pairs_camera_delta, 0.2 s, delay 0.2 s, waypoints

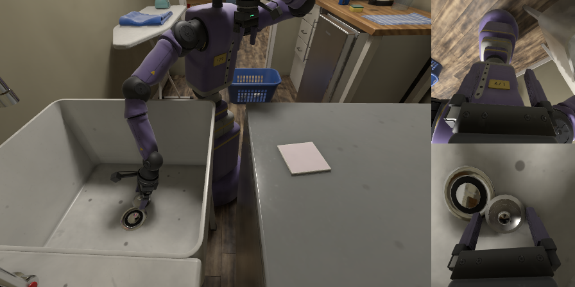R -274 197 736, -40 79 47, -43 -61 67, 68. L 97 -333 671, 2 73 68, -74 47 -48, 68. Camera 665, -2 -73 -68

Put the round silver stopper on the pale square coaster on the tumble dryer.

R: position x=+0 y=+0 z=+1 rotation rx=+0.0 ry=+0.1 rz=+0.3 grip=-68 | L: position x=-1 y=+1 z=+0 rotation rx=-0.1 ry=+0.0 rz=+0.0
